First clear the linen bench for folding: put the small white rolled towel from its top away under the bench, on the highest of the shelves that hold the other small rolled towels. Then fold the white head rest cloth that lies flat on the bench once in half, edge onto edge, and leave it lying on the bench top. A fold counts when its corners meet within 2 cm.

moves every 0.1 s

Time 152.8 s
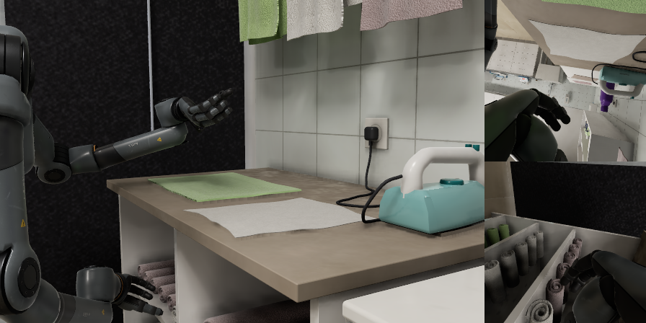C506 R439615519570554547444499583060t517508623i527585625m506586625r484585621e415555396 L487492539583454468507452587060t517492624i527415625m506414625r484415621e370534563

R470482473500494499500e488491466
R475485479500495499500e502491473
R484491485500497500500e503493482
R491495492e500496491
R496498497500499500500 L500500500
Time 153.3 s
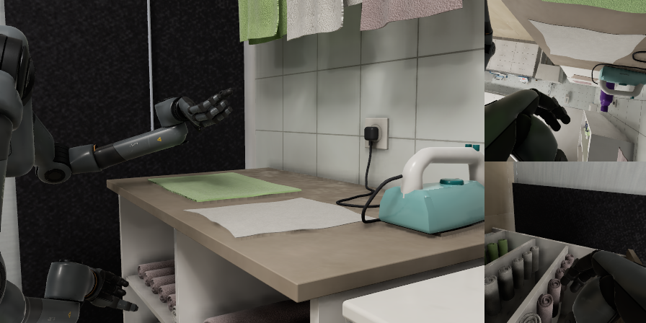C506 R428609509566553552438499579060t517508623i527585625m506586625r484585621e413552383 L488492539583454468507452587060t517492624i527415625m506414625r484415621e370534563

hold
hold
hold
R500497500 L500497500
R500492500e499492501 L500491500e500493499
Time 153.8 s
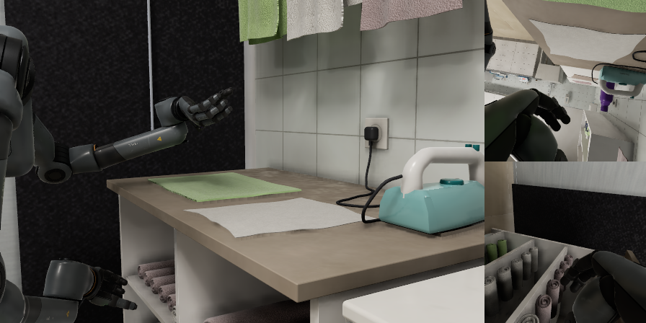C506 R428608509566553553438499578060t517508623i527585625m506586625r484585621e413551383 L488492539583454468507452587060t517492624i527415625m506414625r484415621e370534563

R499486500e499484501 L500485500e500485498
R500480500e499479501 L500481499e499480499
R500476500e500479500 L499477500e500478501
R500473500e501479499 L499473500e501477502
R500476500e501479499 L500476500e501478501
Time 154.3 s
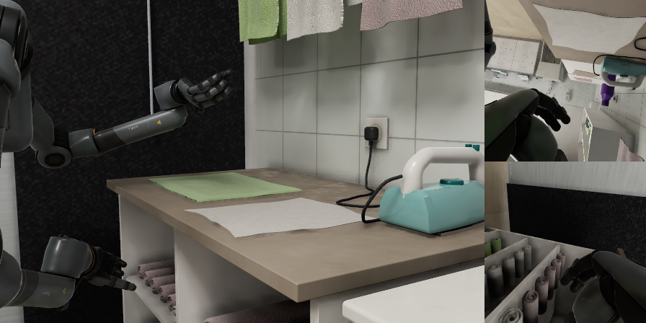C506 R427595509566553553438499578060t517508623i527585625m506586625r484585621e413541383 L487479539583454468507452587060t517492624i527415625m506414625r484415621e370523563

R500479500e500479500 L500479500e500479500
R500480500e499479501 L500480500e500480500
R500479501e499479501 L500479500e500479500
R500478500e500479500 L500479500e500479500
R500478500e500479500 L500479500e500479500
